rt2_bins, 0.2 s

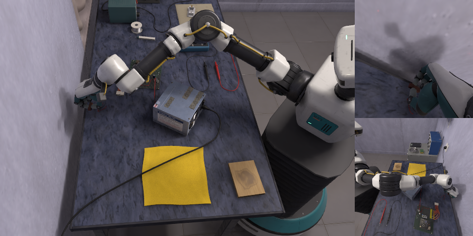R 580 -681 32, 0 0 -100, 58 -81 0, 1, tips 18 34 106, 19 56 108, 6 44 65, -10 41 58, -22 40 53. Camera 919 -51 869, -49 -35 -80, -64 77 6

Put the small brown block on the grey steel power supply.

0 124 134 134 129 130 119 255 128 128 128 128 128 128 128 128 128 128 128 128 128 128 128
